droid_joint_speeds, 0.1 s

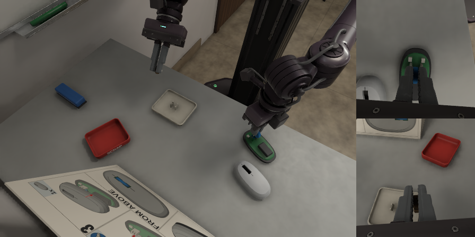R joints -23 2 -13 106 -6 -34 -6, 463 -80 144, 71 29 -64, 38 -93 0, 7. L joints -10 3 4 94 -33 -83 -77, 386 226 58, 0 0 -100, -96 27 0, 7. Torso joints 872. Camera 749 275 595, -38 -37 -85, -68 73 -1

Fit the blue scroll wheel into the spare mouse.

[0.00, 0.00, 0.00, 0.00, 0.00, 0.00, 0.00, 1.00, 0.00, 0.03, -0.05, -0.03, 0.03, 0.05, 0.03, 1.00, 0.000]
